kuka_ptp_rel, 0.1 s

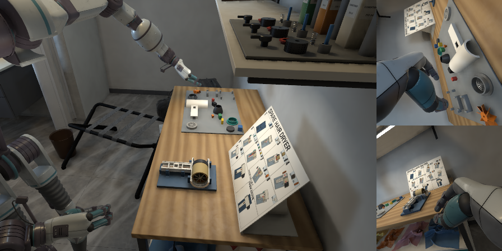R joints -4 43 -38 123 22 -9 60, 383 3 67, 8 86 -50, 97 5 25, 6, tips 22 45 153, 30 71 155, 6 71 154. L joints 54 100 -104 68 45 42 -15, 344 982 136, 57 56 -61, -68 73 3, 40, tips 21 -17 153, 21 -99 155, 9 -54 93. Torso joints 559. Base. Camera 817 -338 728, -31 77 -56, 92 38 2

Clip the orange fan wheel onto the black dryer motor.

R: GRIP(6.3)
L: PTP_REL {A1 -1.16, A2 -0.37, A3 0.21, A4 -1.95, A5 -0.35, A6 -0.10, A7 4.19}
L: GRIP(39.8)
